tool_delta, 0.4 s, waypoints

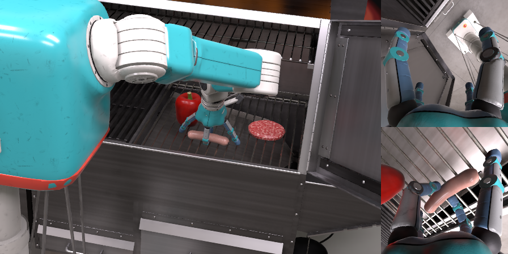R 99 819 1538, -1 94 35, -23 33 -91, 23, tips 0 -18 123, 81 0 120, 0 19 123, -75 0 122. L -341 536 1468, 0 100 0, 98 0 -21, 126, tips 0 73 123, 73 0 123, 0 -73 123, -73 0 123. Camera 1079, 3 46 89, 100 -6 0

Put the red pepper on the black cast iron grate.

R498497454500500500540t500479501i511500492m500521500r485500492 L500500500500500500500
